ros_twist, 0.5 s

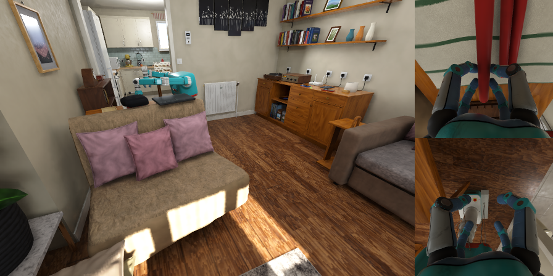R 456 -155 893, 1 0 -100, -71 -71 -1, 63, tips 0 -38 123, 38 0 123, 0 38 123, -38 0 123. L 643 264 810, 0 0 -100, 65 -76 0, 26, tips 0 20 122, 20 0 122, 0 -20 122, -20 0 122. Base. Camera 944 2273 1293, -44 -78 -45, -86 50 -2

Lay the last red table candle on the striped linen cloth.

right_twist: {linear: {x: 0.000, y: 0.000, z: 0.000}, angular: {x: 0.00, y: 0.00, z: 0.00}}
right_gripper: {position: 0.063}
right_thumb: {thumb_x: 0.000, thumb_y: 0.000, thumb_z: 0.000}
right_index: {index_x: 0.000, index_y: 0.000, index_z: 0.000}
right_middle: {middle_x: 0.000, middle_y: 0.000, middle_z: 0.000}
right_ring: {ring_x: 0.000, ring_y: 0.000, ring_z: 0.000}
left_twist: {linear: {x: -0.035, y: -0.002, z: 0.054}, angular: {x: 0.00, y: 0.00, z: 0.00}}
left_gripper: {position: 0.012}
left_thumb: {thumb_x: 0.000, thumb_y: 0.000, thumb_z: 0.000}
left_index: {index_x: 0.000, index_y: 0.000, index_z: 0.000}
left_middle: {middle_x: 0.000, middle_y: 0.000, middle_z: 0.000}
left_ring: {ring_x: 0.000, ring_y: 0.000, ring_z: 0.000}
cmd_vel: {linear: {x: 0.000, y: 0.000}, angular: {z: 0.000}}
